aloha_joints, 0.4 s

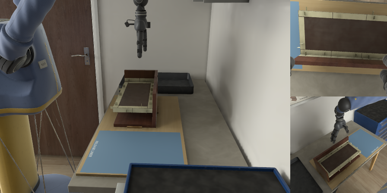R joints 140 18 -117 102 -70 43 81, 694 -10 382, 0 0 -100, 0 100 0, 152, tips 0 -92 177, 15 90 178, -15 90 178. Torso joints 607. Base. Camera 815 -1462 649, -6 94 -34, 100 7 0
[2.437, 0.306, -2.050, 1.787, -1.221, 0.758, 1.415, 1.00, 0.000, -0.092, 0.177, 0.015, 0.090, 0.178, -0.015, 0.090, 0.178, 0.607, 0.000, 0.000, 0.000]

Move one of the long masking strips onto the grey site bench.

[2.438, 0.304, -2.045, 1.789, -1.222, 0.760, 1.420, 0.93, 0.000, -0.081, 0.177, 0.015, 0.080, 0.178, -0.015, 0.080, 0.178, 0.606, 0.000, 0.000, 0.000]
